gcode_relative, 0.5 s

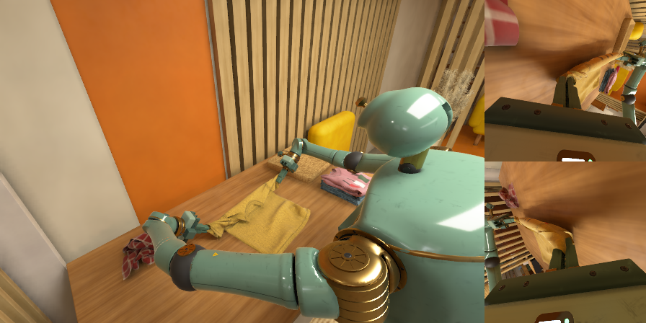R 641 -220 821, 0 77 -64, 13 -64 -76, 4. L 636 229 819, 0 -76 -65, -13 -64 75, 2. Base. Camera 37 504 1477, 67 -55 -50, -66 -75 -6

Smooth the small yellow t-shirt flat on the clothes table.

T1 G91 G1 X11.3 Y1.4 Z-20.1 A-1.6 B4.7 C-3.8 S2.5
T2 G91 G1 X13.5 Y-0.8 Z-18.8 A1.2 B5.1 C3.7 S0.0
